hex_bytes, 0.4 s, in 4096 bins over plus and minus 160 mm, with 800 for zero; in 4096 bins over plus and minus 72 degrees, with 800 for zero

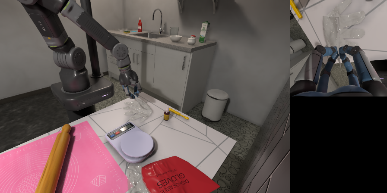R -50 399 689, 26 96 5, -89 22 39, 4, tips 0 -11 145, 10 1 144, 1 9 145, -8 -1 144. Camera 482, 1 51 86, 100 -2 0

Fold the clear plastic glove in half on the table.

8C88BF9297B07A0821FFF800800800800800800800800800800800800
